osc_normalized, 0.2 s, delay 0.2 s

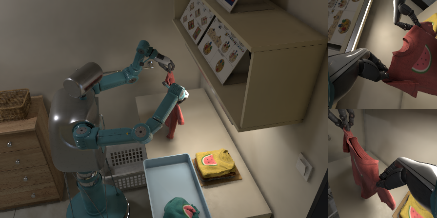R 609 -45 364, -28 41 -87, 89 44 -8, 0, tips 14 38 125, 20 50 125, 4 47 126. L 613 163 456, 41 20 -89, -77 61 -22, 0, tips 15 -36 125, 23 -49 125, 3 -50 126. Base. Camera 289 -1435 1378, 14 79 -60, 98 -19 -3

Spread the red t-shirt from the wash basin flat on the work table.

[-0.001, -0.021, 0.054, -0.110, -0.066, 0.030, 1.00, 0.000, 0.000, 0.000, 0.000, 0.000, 0.000, 0.000, 0.000, 0.000, -0.011, 0.024, -0.060, -0.138, 0.046, 0.029, 1.00, 0.000, 0.000, 0.000, 0.000, 0.000, 0.000, 0.000, 0.000, 0.000, 0.000, 0.000, 0.000]
